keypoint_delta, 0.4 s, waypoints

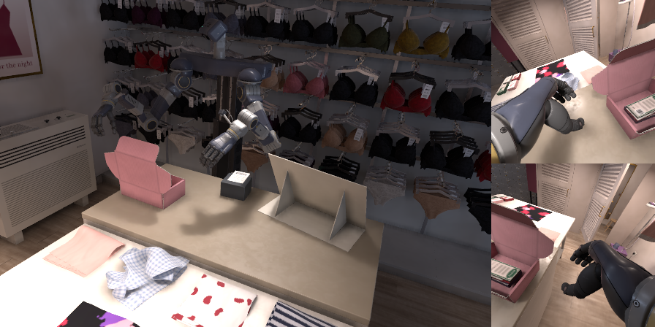R -603 582 1532, 31 89 -33, -44 -18 -88, 52, tips 15 13 124, 20 81 125, 4 81 125, -12 81 121, -27 83 109. L -116 583 1289, -45 89 5, 44 18 88, 49, tips 15 -16 125, 21 -79 125, 4 -81 125, -12 -81 122, -28 -83 109. Base. Camera 820, 3 41 91, 100 -7 0

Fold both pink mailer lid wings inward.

R500501500502501504498499496t500500500i500500500m500500500r500500500l500500500 L499501500503501504499499496t500503500i500499500m500501500r500500500l500500500 B500500500
